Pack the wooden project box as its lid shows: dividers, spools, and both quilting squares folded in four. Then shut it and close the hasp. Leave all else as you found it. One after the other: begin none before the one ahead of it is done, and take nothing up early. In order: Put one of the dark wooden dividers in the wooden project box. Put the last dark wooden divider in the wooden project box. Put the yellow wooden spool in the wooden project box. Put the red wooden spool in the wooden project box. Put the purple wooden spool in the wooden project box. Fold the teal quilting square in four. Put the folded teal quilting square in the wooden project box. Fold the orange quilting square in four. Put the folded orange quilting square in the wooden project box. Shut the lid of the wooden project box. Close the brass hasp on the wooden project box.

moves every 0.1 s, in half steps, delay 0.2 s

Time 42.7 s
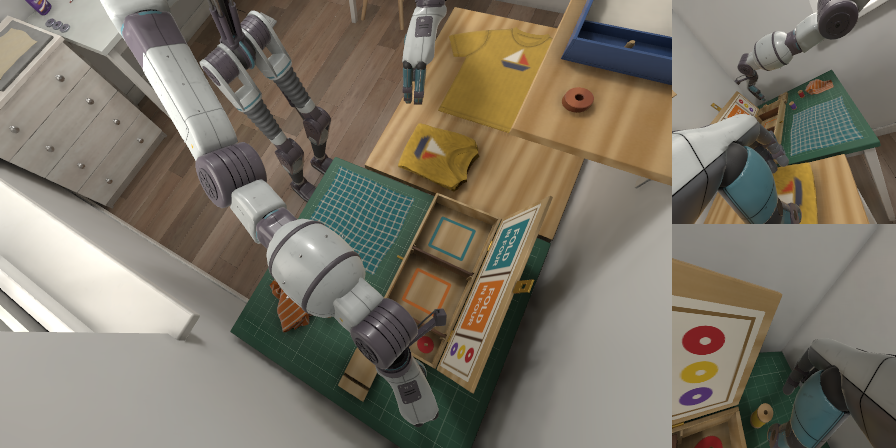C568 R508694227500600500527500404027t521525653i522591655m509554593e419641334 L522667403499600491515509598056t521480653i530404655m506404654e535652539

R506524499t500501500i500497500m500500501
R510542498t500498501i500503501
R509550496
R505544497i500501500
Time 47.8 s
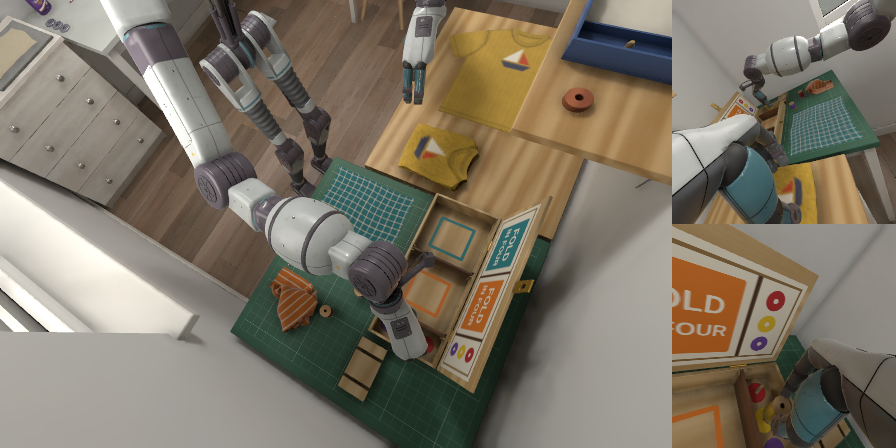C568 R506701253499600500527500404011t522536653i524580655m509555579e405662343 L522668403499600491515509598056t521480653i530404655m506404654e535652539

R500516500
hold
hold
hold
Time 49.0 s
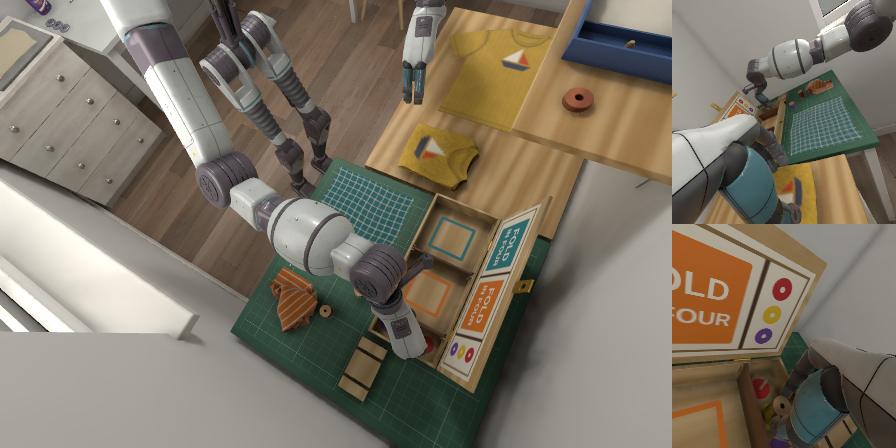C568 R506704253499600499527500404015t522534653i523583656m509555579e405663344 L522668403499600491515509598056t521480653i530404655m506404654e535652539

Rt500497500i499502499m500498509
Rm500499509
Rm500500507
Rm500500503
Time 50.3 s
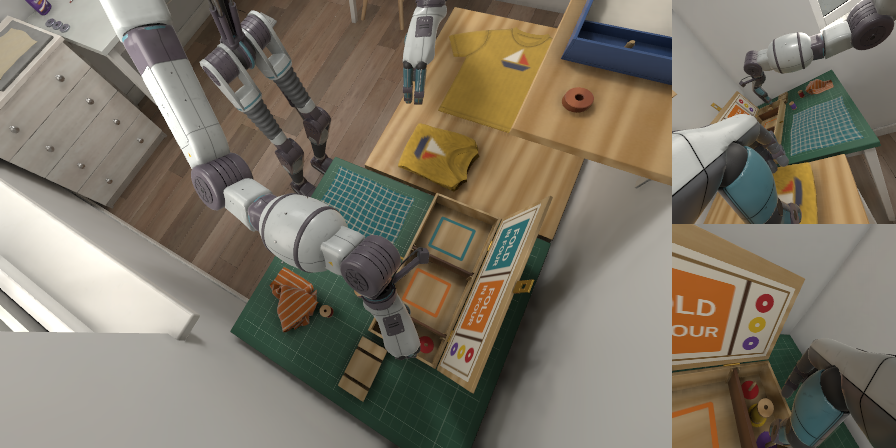C568 R499694255500600499522499402020t522530653i522586655m509554593e398664343 L522668403498600491515509598056t521480653i530404655m506404654e535653539

R394504531502522502500
R395504533502522502500
R395504533502522502500
R398504530502522502500e422520517
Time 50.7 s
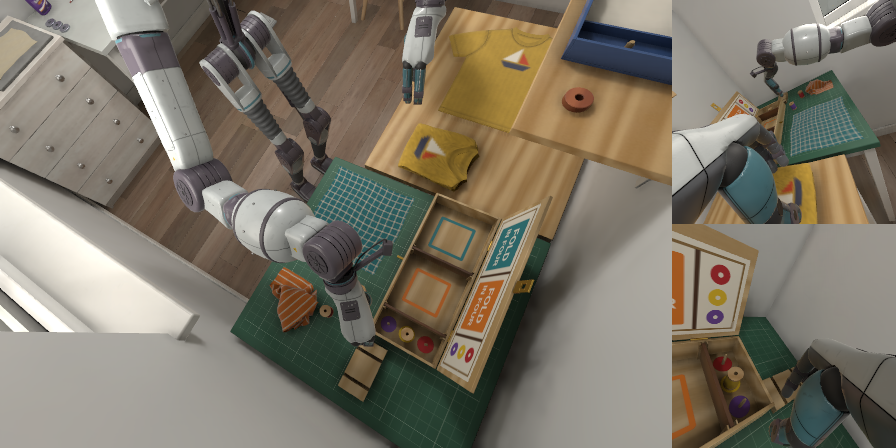C568 R477693262501600499507499400020t522530653i522586655m509554593e380671346 L522668403499600491515509598056t521480653i530404655m506404654e535653539

R404504527502520502500e426514516
R419502524502518502500
R440502517502512502500
R466502512503508503500
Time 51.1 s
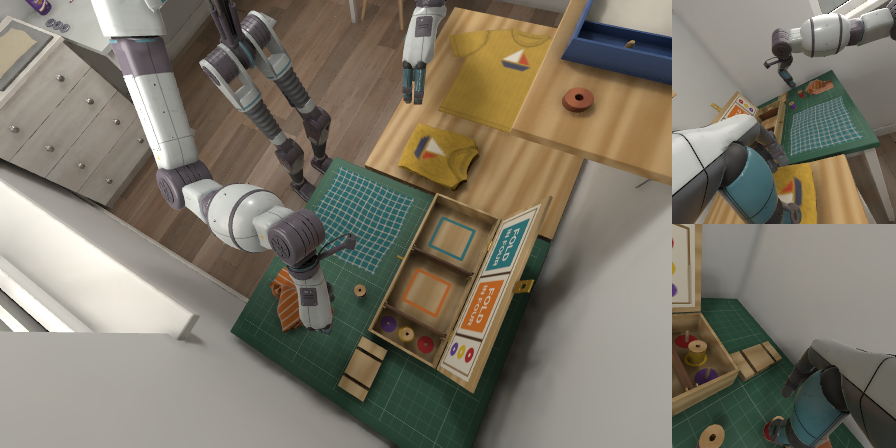C568 R458694268501600499492499400020t522530653i522586655m509554593e365675351 L522667403499600491515509598056t521480653i530404655m506404654e535653539

hold
hold
hold
R500502500
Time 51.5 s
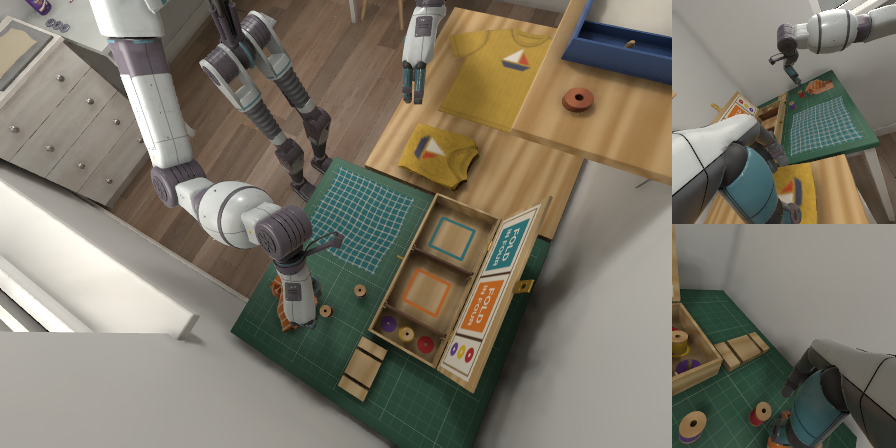C568 R453694269500600500489500401020t522530653i522586655m509554593e362676352 L522668403499600491515509598056t521480653i530404655m506404654e535653539

hold
R500504500t500498500i500502500
R507522494i500503500
R512544489t500498500
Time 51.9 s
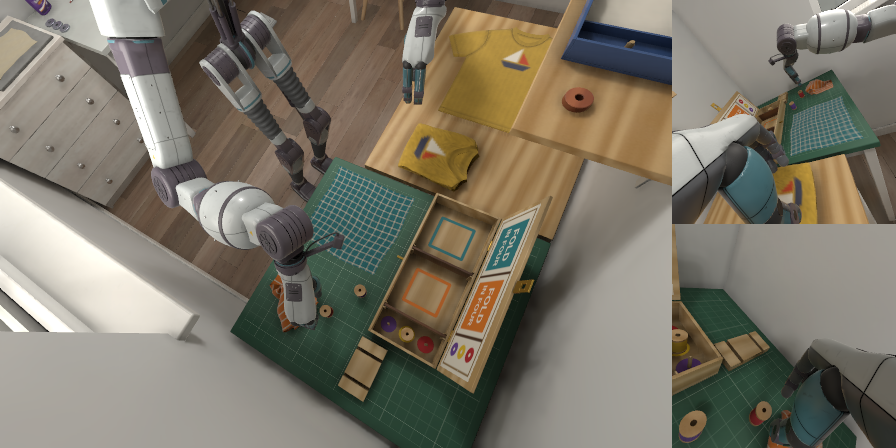C568 R453694269500600500489500401020t522530653i522586655m509554593e362676352 L522667403499600491515509598056t521480653i530404655m506404654e535653539

R510550492
R507544494
R503538497
R500534500
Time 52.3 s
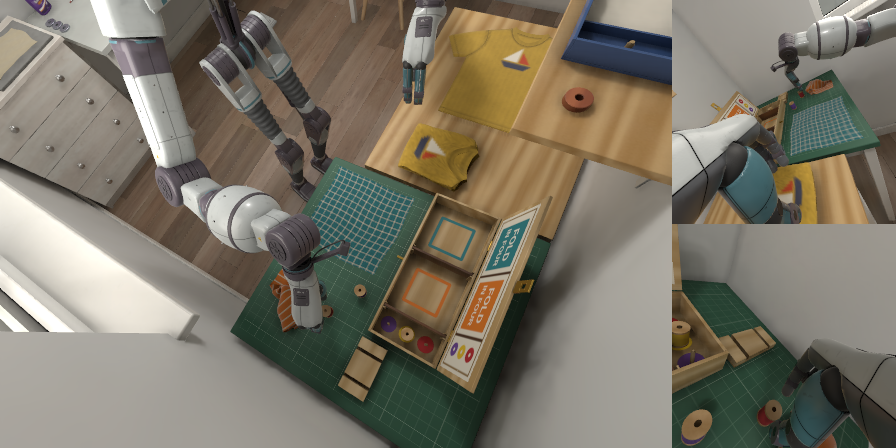C568 R456703268500600501489501401023t521528653i523589655m509554593e364678354 L522668403499600491515509598056t521480653i530404655m506404654e535653539

R500520500
hold
hold
hold
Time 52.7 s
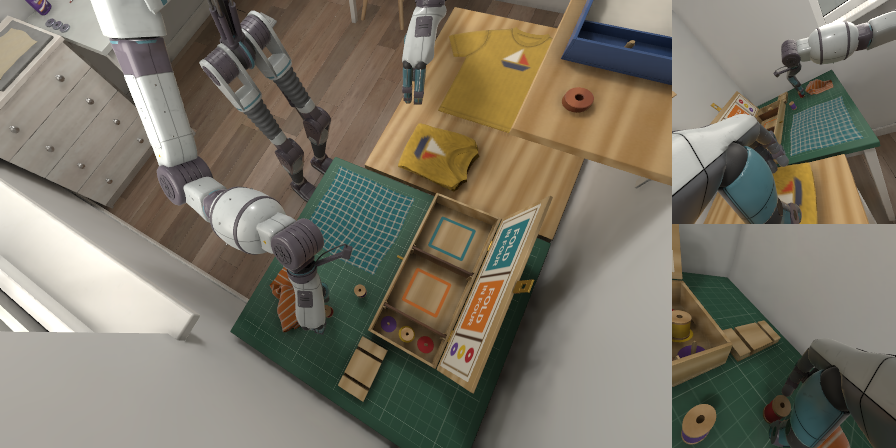C568 R456708267500600500489500401023t521528653i523589655m509554593e364679355 L522667403499600491515509598056t521480653i530404655m506404654e535653539

Rt500503500i500499500
Rt500506500i500496500
Rt500506500
Rt500505500i500496500
Rt500504500i500496500
Rt500504500i501496500
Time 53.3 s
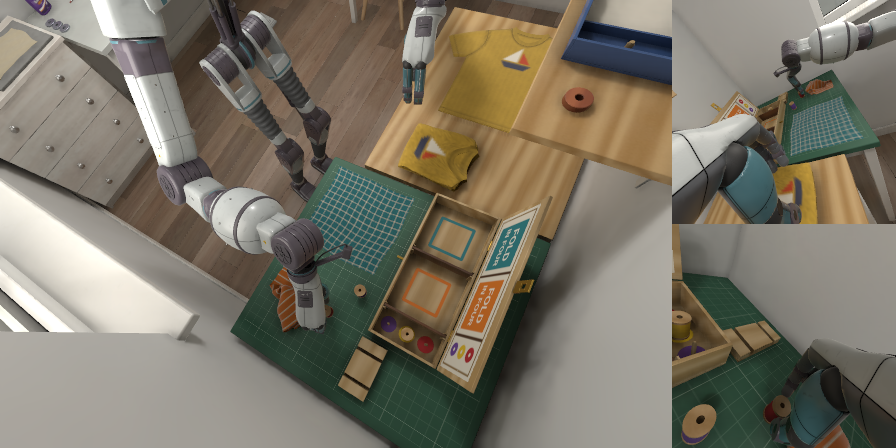C568 R456708267500600500489500401016t522533653i523585655m509554593e364679355 L522668403499600491515509598056t521480653i530404655m506404654e535653539

Rt500505500i501496500
Rt500502499i500498499
Rt500506498i500494499m500500497
Rt501511496i501490497m500499496
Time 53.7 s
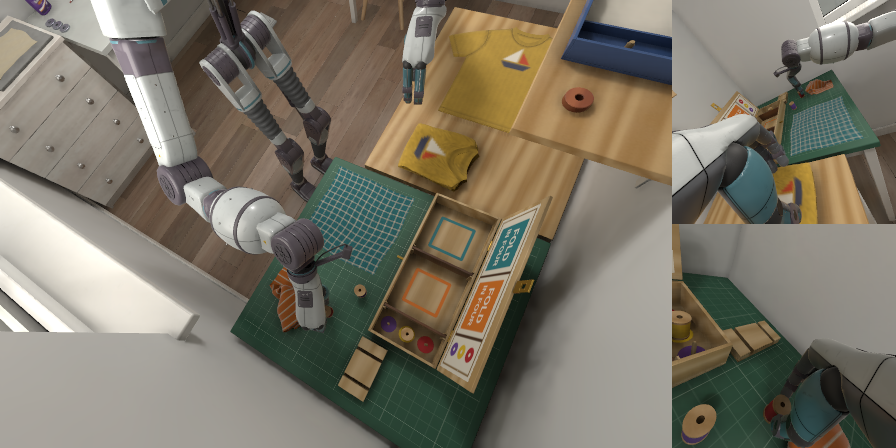C568 R456708267500600500489500401012t522536654i523583655m509554593e364679355 L522668403499600491515509598056t521480653i530404655m506404654e535653539

Rt501511497i502489497m500499496
Rt501511497i502489497m500500496
Rm500500496
Rm500500496
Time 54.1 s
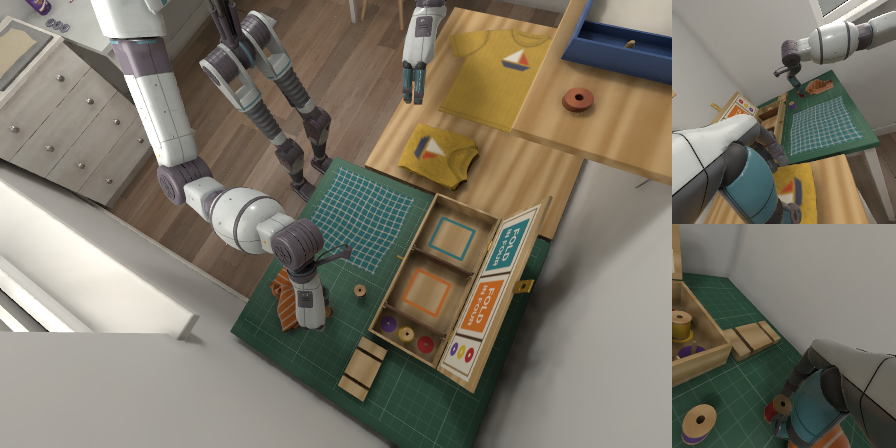C568 R456708267500600500489500401010t521537653i523581654m509554589e364679355 L522668403499600491515509598056t521480653i530404655m506404654e535653539

Rm500500496
R500496500
R500472500m500500496
R502444500e500484482
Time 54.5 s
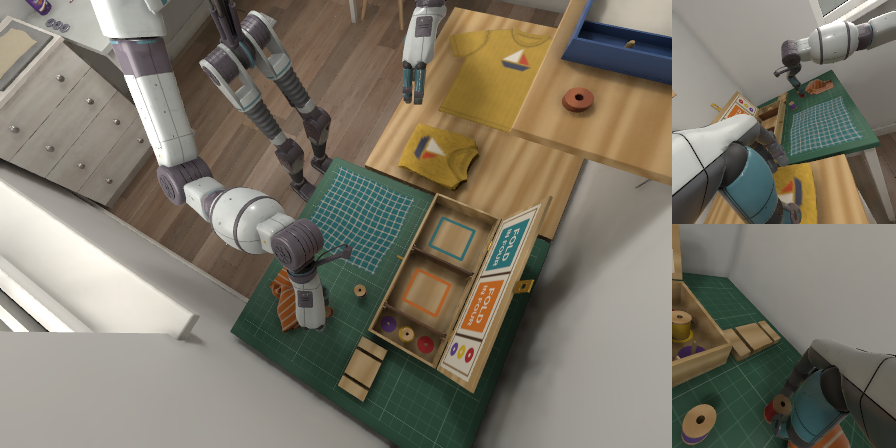C568 R456708267500600500489500401010t521537653i523581654m509554584e364679355 L522668403499600491515509598056t521480653i530404655m506404654e535653539

R519422494500496500500e516476470
R540420487500492500500t502511498m500501498e537472463
R573446478500488500500
R596478471500484500500
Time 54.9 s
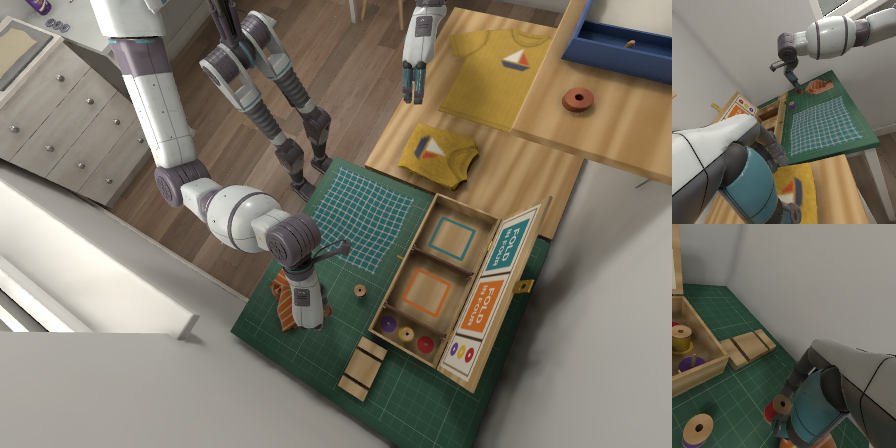C568 R460693266500600500492500400010t521537653i523581654m509554580e367675350 L522667403499600491515509598056t521480653i530404655m506404654e535653539

R609496466500480500500
R611498466500480500500
R609498466500480498500
R610500468498480498500
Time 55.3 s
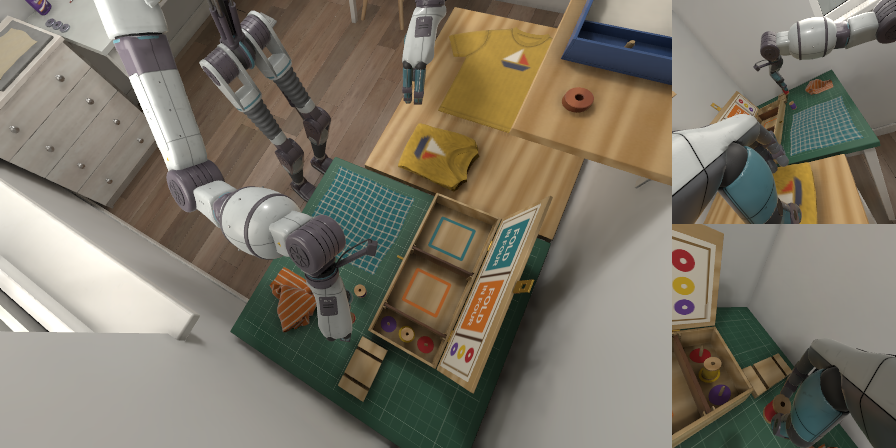C568 R478691260499600501503501400011t522537653i523581654m509555579e386669344 L522668403499600492515509598056t521480653i530404655m506404654e535653539

R609500466498480498500e585458486
R609500466497480497500e585452486
R606500469497482497500
R596506473497484497500
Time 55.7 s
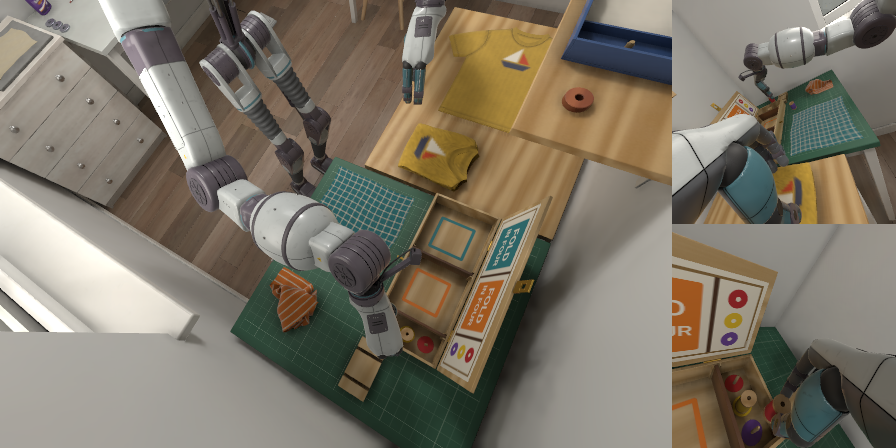C568 R501691253499600501517501401011t522537653i523581654m509555579e405659341 L522668403499600492515509598056t521480653i530404655m506404654e535653539

R564518482498488498500
R527530492
R503526497
R500512498
